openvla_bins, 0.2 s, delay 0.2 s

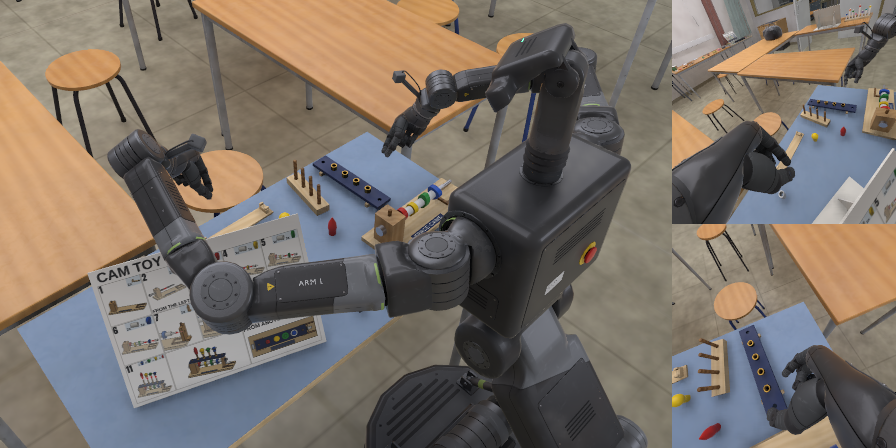R 134 -193 1575, -51 84 19, -5 -25 97, 32, tips 15 14 124, 15 79 126, 6 43 74, -10 40 66, -22 39 60. L -262 -69 1224, 35 64 68, 4 72 -70, 0, tips 15 -38 125, 16 -56 126, 6 -44 74, -10 -40 66, -21 -39 60. Base. Camera 1878, 0 -70 -72

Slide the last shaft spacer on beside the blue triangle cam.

127 128 127 128 128 128 87 128 128 128 128 128 128 128 128 128 128 128 128 128 128 128 127 129 128 128 128 128 1 128 128 128 128 128 128 128 128 128 128 128 128 128 128 128 125 149 144
